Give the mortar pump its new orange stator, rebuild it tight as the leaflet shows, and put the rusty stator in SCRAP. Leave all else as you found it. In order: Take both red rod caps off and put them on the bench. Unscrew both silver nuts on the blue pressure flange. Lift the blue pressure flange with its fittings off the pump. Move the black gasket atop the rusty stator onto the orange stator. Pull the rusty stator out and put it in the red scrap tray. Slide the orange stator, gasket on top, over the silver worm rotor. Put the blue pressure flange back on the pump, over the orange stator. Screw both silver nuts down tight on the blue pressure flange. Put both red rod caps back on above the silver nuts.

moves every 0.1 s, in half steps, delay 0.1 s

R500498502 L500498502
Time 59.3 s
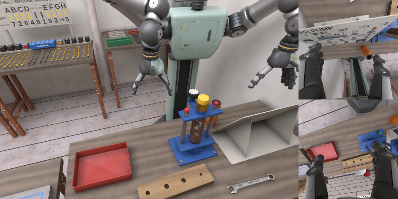C538 R502604394500600500600500505126t500425645i523574647m500574647r477574647e461519456 L623600396500600500400500494126t500576645i523426647m500426647r477426647e665516458

R500494502 L500496502
R502486502e503488496 L502488502e499490496
R502476502e503476496 L502474502e499476496
R501464504e503466494 L501464504e499466496
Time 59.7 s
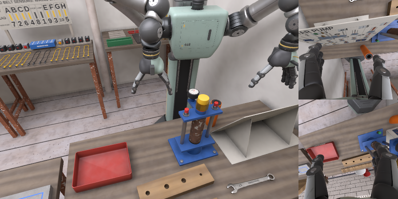C538 R502602394500600500600500505126t500425645i523574647m500574647r477574647e461518456 L623598396500600500400500494126t500576645i523426647m500426647r477426647e665515458

R499454504e505460497 L499456504e496460497
R500444502e506454499 L500444502e494454499
R502448502e507454497 L500448502e494456499
R502454502e505456497 L500454502e496458497
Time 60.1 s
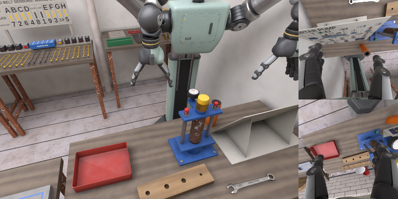C538 R502590394500600500600500505126t500425645i523574647m500574647r477574647e461507456 L623587396500600500400500495126t500576645i523426647m500426647r477426647e665503459

R502458502e505458495 L502458502e497460495
R500458502e503460496 L502458502e497460495
R500460502e503462494 L502460502e499462496
R501460504e503460496 L499458504e499460496
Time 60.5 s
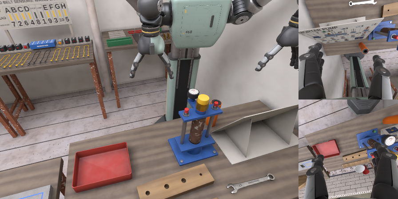C538 R502582394500600500600500505126t500425645i523574647m500574647r477574647e461500456 L623579396500600500400500494126t500576645i523426647m500426647r477426647e665496459

R501458504e503458496 L499456504e497460495
R500456502e503458496 L502456502e496460497
R500458502e503460494 L502460502e497460495
R502456502e503458494 L500458502e497458495
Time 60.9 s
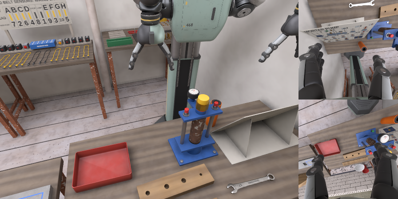C538 R502574394500600500600500505126t500425645i523574647m500574647r477574647e461491456 L623570396500600500400500494126t500576645i523426647m500426647r477426647e665487459

R502452502e505456497 L500454502e496456497
R501456504e505458497 L501456504e496460497
R499460504e503462496 L501460504e499464496
R500462502e503462494 L502460502e499464496
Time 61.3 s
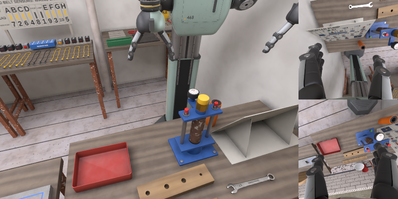C538 R502564394500600500600500505126t500425645i523574647m500574647r477574647e461482456 L623561396500600500400500494126t500576645i523426647m500426647r477426647e665478459

R502466502e501464492 L500466502e499464494
R502476502e501472492 L500478502e499472492
Re501486494 L502490502e499486494
L502496502
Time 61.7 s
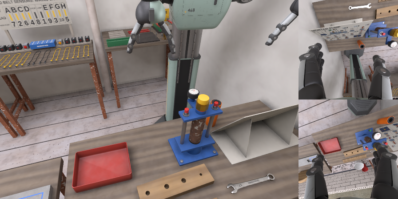C538 R502558394500600500600500505126t500425645i523574647m500574647r477574647e461474456 L623555396500600500400500494126t500576645i523426647m500426647r477426647e665470458

hold
hold
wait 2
Li500497499r500497499
Li500488494r500488494
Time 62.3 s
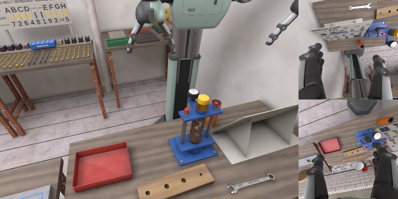C538 R502558394500600500600500505126t500425645i523574647m500574647r477574647e461474456 L623555396500600500400500494126t500576645i523426647m500426647r477426647e665470458

Li500482490r500482490
Li500481489r500481489
Li500486491r500486491
Li500490492r500490492
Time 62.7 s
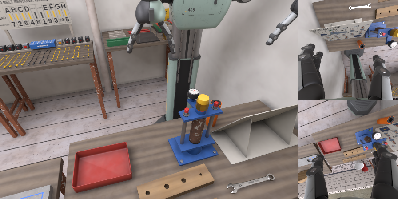C538 R502558394500600500600500505126t500425645i523574647m500574647r477574647e461474456 L623555396500600500400500494126t500576645i523410638m500426647r477410638e665470458

Li500492493r500492493
Li500494495r500494495
Li500498498r500498498
Ri500504499r500504499 Li500499500r500499500
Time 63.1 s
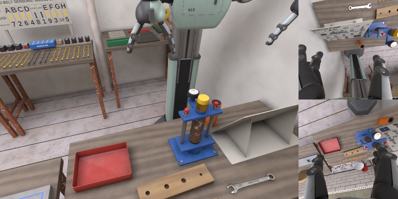C538 R502558394500600500600500505126t500425645i523574647m500574647r477574647e461474456 L623555396500600500400500494126t500576645i523398629m500426647r477398629e665470458

Ri500512494r500512494 Li500499500r500499500
Ri500518490r500518490
Ri500518490r500518490
Ri500514491r500514491
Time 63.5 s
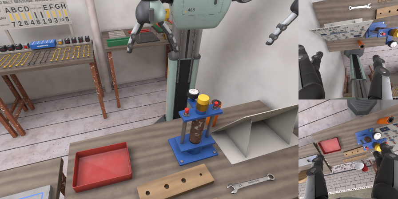C538 R502558394500600500600500505126t500425645i523590638m500574647r477590638e461474456 L623554396500600500400500494126t500576645i523397629m500426647r477397629e665470458

Ri500512491r500512491
Ri500505496r500505496
hold
Ri500504496r500504496
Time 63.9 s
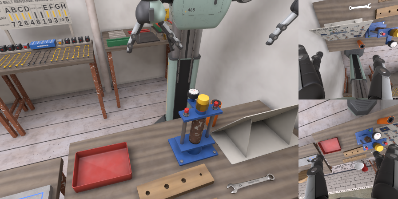C538 R502558394500600500600500505126t500424645i523600632m500574647r477600632e461474456 L623554396500600500400500494126t500576645i523397629m500426647r477397629e665470458

Ri500503497r500503497 B502495503
Ri500503497r500503497 B507485508
Ri500503498r500503498 B512473515
B518462522
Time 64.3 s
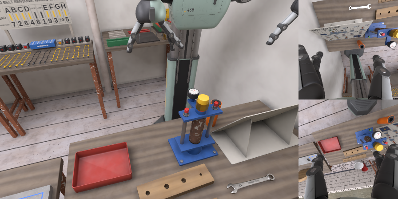C538 R501557390499600500600501507126t500424645i523600632m500574647r477600632e457474450 L622554395499600500400499492126t500576645i523397629m500426647r477397629e661470457

Ri500503497r500503497 B522452527
B525447529
Ri500501499r500501499 B526444531
B526445531
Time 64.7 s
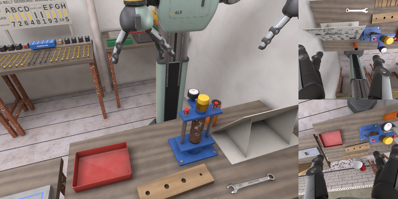C538 R490559374500600500599500515126t500424645i523602629m500574647r477602629e446474435 L611555388500600500401500485126t500576645i523397629m500426647r477397629e649470455

B524448530
B520456525
B517463521
B512475514
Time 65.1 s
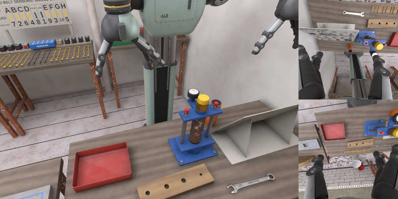C538 R482559357500600500597500523126t500424645i523603629m500574647r477603629e432474413 L601554381500600500403500476126t500576645i523397629m500426647r477397629e634470451

B506487507
hold
hold
hold
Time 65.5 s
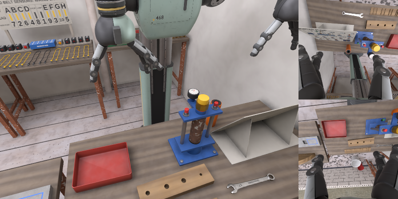C538 R481558353500600500597500525126t500424645i523603629m500574647r477603629e429474405 L600555379500600500403500475126t500576645i523397629m500426647r477397629e629470449

hold
hold
hold
hold
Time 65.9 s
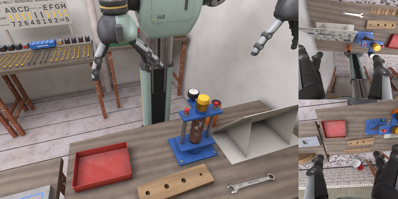C538 R482558353500600500597500525126t500424645i523603629m500574647r477603629e429474405 L600554379500600500403500475126t500576645i523397629m500426647r477397629e629470449

R501496506 L501498506
hold
hold
R499500504501498494500t500504500m500496500 L495506505500494500500t500496500m500504500
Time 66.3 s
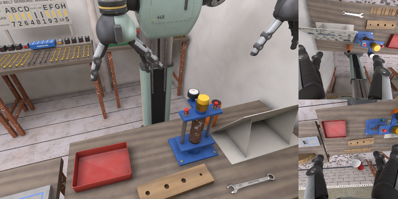C538 R481558353500600500597500525126t500424645i523603629m500574647r477603629e429474406 L600554380500600500403500475126t500576645i523397629m500426647r477397629e629470449

R495504503500496484500t500507500m500493500 L484520510500484500500t500493500m500507500
R491506507500492470500t500510500m500490500 L469538520500472500500t500490500m500510500
R486506512500490458500t500511500m500490500 L455552530500458500500t500489500m500510500
R483506516500488447500t500509500m500490500 L446564536500448500500t500491500m500511500
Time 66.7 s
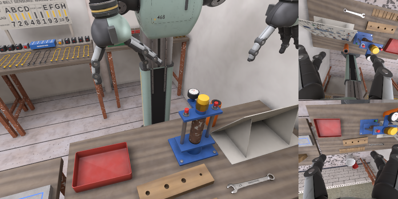C538 R481559354516599501594485529114t500433645i523603629m500565647r477603629e420478408 L595561382500600500409500460115t500567645i523397629m500435647r477397629e631472448

R483508518497488441500t500508499m500490499 L443570540500444500500t500492500m500511500
R485510518493490436500t500506499m500489499 L446570538500446500500t500494500m500511500
R487514520494492432500t500506500m500489500 L448570537500446500500t500494500m500511500e495532465
R491512521492496432500t500507500m500489500 L459556530500454500500t500494499m500511500
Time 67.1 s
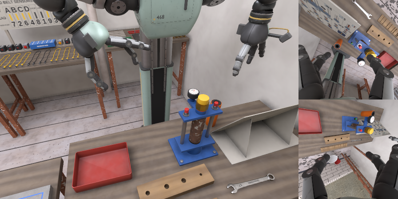C538 R478561357557582501576447537092t500442645i523603629m500552646r477603629e396500419 L583576390500600500432500427093t500558646i523397629m500448647r477397629e633480442

R495514521492498432500t500508500m500489500 L470542524500466500500t500493499m500511500
R499514522492498434500t500508500m500488500 L483522516500480500500t500492499m500511500
R501516520491498436500t500509500m500488500 Lt500491500m500512500
R507520521492496434500t500509500m500488500e490580551 Lt500491500m500512500
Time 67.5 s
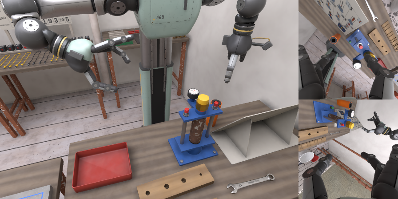C538 R478564361590545498541419543072t500449645i523603629m500539646r477603629e384531434 L577584394501600501450501413072t500551645i523397629m500461647r477397629e632484437

R511520522490494434500t500509500m500488500e497554534 L504500503t500491500m500512500
R513518520488492446500t500509500m500488500e502532510 Lt500491500m500512500
R514514514490490460500t500509500m500495500e506514485 Lt500491500m500506500
R514510512490488470500t500510500m500495500e510514473 Lt500490500m500505500
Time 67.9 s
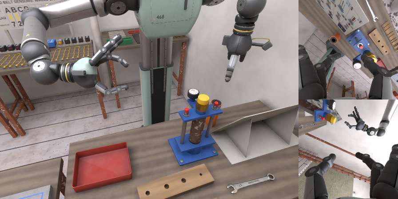C538 R481567365600503502502414550048t500459645i523603629m500525647r477603629e383544442 L578584394500600501450501414049t500541645i523397629m500475647r477397629e632484437

R514510512490488474500t500511500m500498500 Lt500489500
R519510511489488476500t500512499 Lt500488500
R525512512489484478500t500502499m500498499 Lt500498499m500502499
R527512512487482480500t500507498i500497502m500488497r500497502 Lt500494498i500502501m500511496r500502501
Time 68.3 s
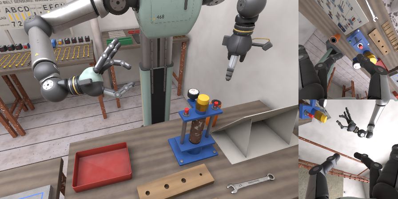C538 R484569366598484512480419556034t500470645i523603629m500522646r477603629e386550437 L578584394500600501450501414034t500530645i523397629m500478647r477397629e632484437

R533512509485480482500t500502500i500500501m500500501r500500501 Lt500498500i500501500m500500499r500501500
R537510508484476485500t500504500m500502501 Lt500496500i500499499m500498501r500499499
R541510508481476489500t500503501i500502499r500502499 Lt500497501i500497497r500497497
R541510508481478495500t500504499i500500501m500494498r500500501 Lt500498500m500502500
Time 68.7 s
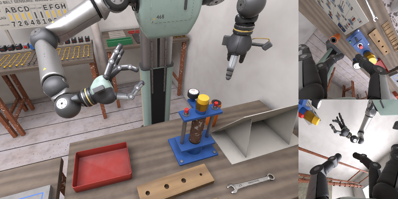C538 R491572368592474530460430560029t500473644i523602629m500520647r477602629e393560426 L578584394501600501450501414029t500527645i523401632m500480646r477401632e632484437

R543510510480478501500t500499500i500501500m500501500r500501500 Lt500501500m500499500
R541508510479480505500t500501500 Lt500498500
R541506510478480509500 Li500497498r500497498
R541506510474482514500e539448429
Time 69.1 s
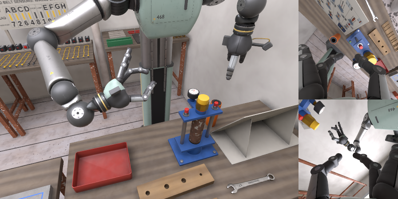C538 R500575370585480548450440562028t500475644i523602629m500520646r477602629e401555411 L578584394501600501450501414029t500526645i523401633m500479646r477401633e632484437

R541506508469484518500e540440433 Li500496496r500496496
R541504510466482521500e544428438 Li500498498r500498498
R541504512462480527500
R538504514457480530500
